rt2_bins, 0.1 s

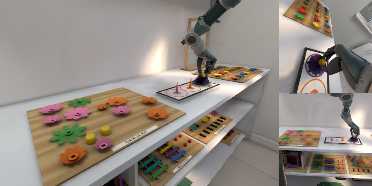R 265 -700 78, 0 0 -100, -61 -79 0, 19, tips 13 28 124, 23 64 125, 6 60 125, -10 43 57, -21 42 51. Base. Camera 100 158 261, 54 -77 -35, -82 -57 -2

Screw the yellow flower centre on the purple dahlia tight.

0 128 128 128 128 127 125 247 128 128 128 128 128 128 128 128 128 128 128 128 128 128 128 128 128 128
